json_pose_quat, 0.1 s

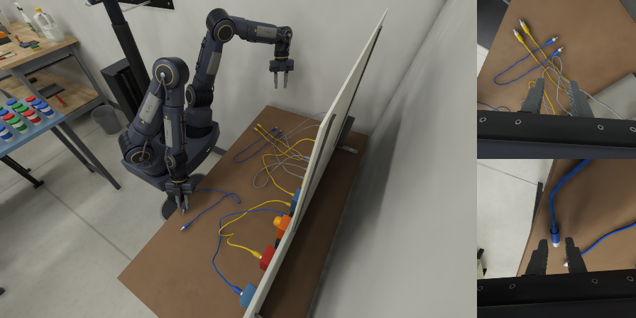R 265 -236 832, 19 -38 -91, 90 45 0, 25. L 378 465 1058, 16 -24 -96, 83 56 0, 34. Base. Camera 753 -469 1652, -39 53 -76, 85 53 -6
{"right": {"position": [0.265, -0.236, 0.832], "rotation": [0.184, 0.515, 0.830, -0.112], "gripper": 0.025}, "left": {"position": [0.378, 0.465, 1.058], "rotation": [0.130, 0.465, 0.873, -0.071], "gripper": 0.034}, "base": [0.000, 0.000, 0.000]}

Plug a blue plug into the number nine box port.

{"right": {"position": [0.265, -0.235, 0.821], "rotation": [0.184, 0.514, 0.830, -0.111]}, "base": [0.000, 0.000, 0.001]}
